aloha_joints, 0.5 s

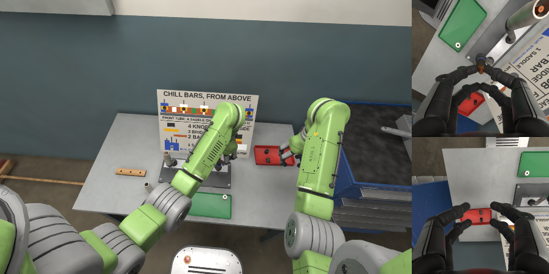R joints 13 -22 80 56 117 151 14, 464 -283 1041, 0 0 -100, -1 100 0, 35, tips 18 -26 146, 18 26 146, -18 26 146, -18 -25 146. L joints -30 7 40 63 123 144 12, 488 -32 983, 0 0 -100, 78 63 0, 9, tips 19 13 146, 18 -12 145, -18 -6 143, -18 6 143. Torso joints 831. Base. Head 5 55. Camera 106 5 1667, 57 5 -82, 9 -100 0
[-0.515, 0.120, 0.706, 1.103, 2.153, 2.505, 0.210, 0.07, 0.019, 0.013, 0.146, 0.018, -0.012, 0.145, -0.018, -0.006, 0.143, -0.018, 0.006, 0.143, 0.222, -0.392, 1.400, 0.984, 2.050, 2.637, 0.248, 0.28, 0.018, -0.026, 0.146, 0.018, 0.026, 0.146, -0.018, 0.026, 0.146, -0.018, -0.025, 0.146, 0.831, 0.000, 0.000, 0.000, 0.086, 0.959]

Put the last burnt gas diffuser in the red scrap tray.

[-0.501, 0.152, 0.638, 1.156, 2.126, 2.537, 0.555, 0.00, 0.019, 0.005, 0.142, 0.018, -0.001, 0.141, -0.018, -0.001, 0.141, -0.018, 0.001, 0.141, 0.222, -0.393, 1.401, 0.984, 2.050, 2.637, 0.247, 0.28, 0.018, -0.026, 0.146, 0.018, 0.026, 0.146, -0.018, 0.026, 0.146, -0.018, -0.025, 0.146, 0.831, 0.000, 0.000, 0.000, 0.087, 0.959]
